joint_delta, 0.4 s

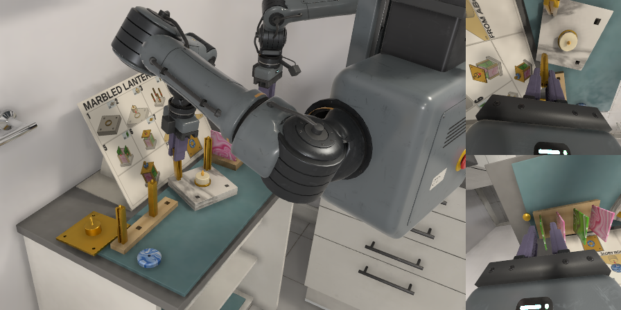R joints 108 38 -118 85 -75 15 120, 555 -290 160, 0 0 -100, -27 96 0, 28. L joints 108 9 -122 86 -63 13 -112, 544 64 129, 11 4 -99, -99 14 -10, 16. Torso joints 604. Camera -308 769 824, 58 -62 -53, -71 -70 6

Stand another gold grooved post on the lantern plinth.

R500500500501500500501500 L490451486433474546476485
